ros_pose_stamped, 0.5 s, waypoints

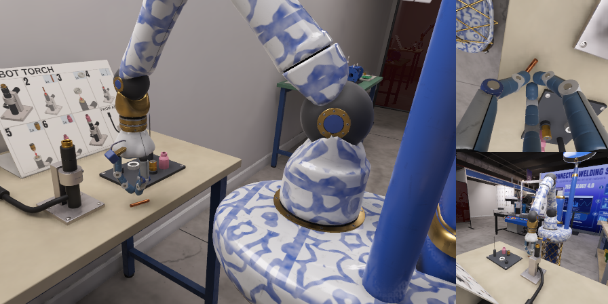R 484 4 49, 0 0 -100, 95 -30 0, 6, tips 0 -12 148, 9 5 148, -9 5 148. Camera -16 543 450, 40 -83 -38, -88 -46 7
pose: {position: {x: 0.4838, y: 0.0044, z: 0.0493}, orientation: {x: 0.808, y: 0.590, z: 0.001, w: 0.000}}
gripper: {position: 0.0055}
thumb: {thumb_x: 0.0000, thumb_y: -0.0117, thumb_z: 0.1485}
index: {index_x: 0.0085, index_y: 0.0052, index_z: 0.1483}
middle: {middle_x: -0.0091, middle_y: 0.0053, middle_z: 0.1477}

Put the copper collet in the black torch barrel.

pose: {position: {x: 0.4838, y: 0.0044, z: 0.0492}, orientation: {x: 0.808, y: 0.590, z: 0.001, w: 0.000}}
gripper: {position: 0.1421}
thumb: {thumb_x: 0.0000, thumb_y: -0.0812, thumb_z: 0.1466}
index: {index_x: 0.0715, index_y: 0.0411, index_z: 0.1465}
middle: {middle_x: -0.0711, middle_y: 0.0408, middle_z: 0.1462}
